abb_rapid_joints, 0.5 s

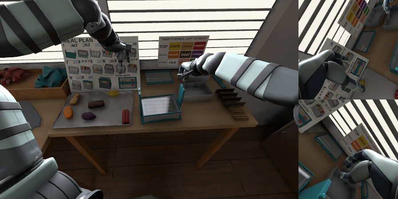R joints 130 -3 40 69 20 -13 -26, 656 54 149, 20 10 -98, 86 47 22, 21, tips 12 22 104, 20 56 105, 5 56 105, -8 34 55. L joints 156 38 41 93 62 -19 -36, 540 299 230, -1 0 -100, -100 -10 1, 56, tips 12 8 104, 12 -86 105, 5 -37 62, -8 -34 55. Torso joints 641. Base. Head 21 46. Camera 130 31 515, 65 25 -72, 35 -94 0
T_ROB_R: MoveAbsJ [130.2,-3.2,40.3,68.7,19.9,-13.2,-25.9], vmax, fine, tool0;
T_ROB_R: g_MoveTo 20.9;
T_ROB_R: Set_thumb [12.1,22.5,104.1];
T_ROB_R: Set_index [19.7,55.7,105.0];
T_ROB_R: Set_middle [5.3,56.1,105.2];
T_ROB_R: Set_ring [-8.4,33.8,55.4];
T_ROB_L: MoveAbsJ [156.1,38.4,40.5,92.8,61.9,-18.9,-36.5], vmax, fine, tool0;
T_ROB_L: g_MoveTo 56.1;
T_ROB_L: Set_thumb [12.3,7.5,104.1];
T_ROB_L: Set_index [12.4,-85.8,104.9];
T_ROB_L: Set_middle [5.3,-36.6,61.9];
T_ROB_L: Set_ring [-8.2,-33.7,55.1];
Set_torso [640.7];
Set_base [0.0,0.0,0.0];
Set_head [20.7,45.8];

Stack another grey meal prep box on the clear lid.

T_ROB_R: MoveAbsJ [124.5,10.9,35.6,76.8,9.9,-2.6,-36.5], vmax, fine, tool0;
T_ROB_R: g_MoveTo 21.1;
T_ROB_R: Set_thumb [12.1,22.2,104.1];
T_ROB_R: Set_index [19.7,55.8,105.0];
T_ROB_R: Set_middle [5.3,56.0,105.2];
T_ROB_R: Set_ring [-8.3,34.0,54.8];
T_ROB_L: MoveAbsJ [156.2,38.5,40.5,92.7,61.9,-19.0,-36.6], vmax, fine, tool0;
T_ROB_L: Set_thumb [12.4,7.4,104.1];
T_ROB_L: Set_index [12.3,-85.7,104.5];
T_ROB_L: Set_middle [5.3,-36.6,62.0];
T_ROB_L: Set_ring [-8.3,-33.9,54.8];
Set_base [0.2,-0.1,0.0];
